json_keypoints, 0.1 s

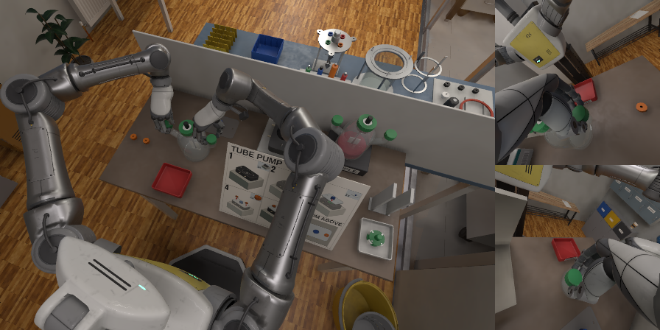R 563 85 153, -2 -1 -100, -67 74 1, 31, tips 15 26 134, 26 74 136, 7 71 135, -11 47 60. L 560 259 155, -1 -1 -100, 95 32 -1, 31, tips 14 -25 134, 27 -73 136, 6 -73 135, -11 -46 60. Base. Camera 185 -205 931, 38 16 -91, 35 -94 -2
{"right": {"points": [564.7, 86.0, 273.0, 579.8, 66.6, 152.8, 545.9, 104.1, 153.1], "thumb": [14.6, 26.1, 133.7], "index": [25.9, 74.5, 135.6], "middle": [7.1, 71.2, 135.4], "ring": [-10.7, 47.0, 60.1]}, "left": {"points": [561.4, 259.3, 275.3, 584.7, 266.7, 155.1, 536.2, 250.5, 155.6], "thumb": [14.4, -25.2, 133.9], "index": [26.6, -72.5, 136.0], "middle": [6.4, -72.7, 135.3], "ring": [-10.7, -46.2, 60.1]}, "base": [0.0, 0.0, 0.000]}

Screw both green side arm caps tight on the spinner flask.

{"right": {"points": [564.9, 85.5, 277.9, 582.8, 62.8, 157.7, 543.1, 106.8, 158.1], "thumb": [13.6, 20.1, 133.7], "index": [25.9, 81.0, 135.0], "middle": [7.1, 79.2, 134.9], "ring": [-10.7, 46.0, 62.6]}, "left": {"points": [561.7, 259.7, 281.5, 589.2, 268.4, 161.3, 532.2, 249.4, 161.8], "thumb": [13.4, -19.7, 134.0], "index": [26.1, -80.0, 135.5], "middle": [6.4, -79.7, 135.3], "ring": [-10.7, -45.2, 62.6]}}
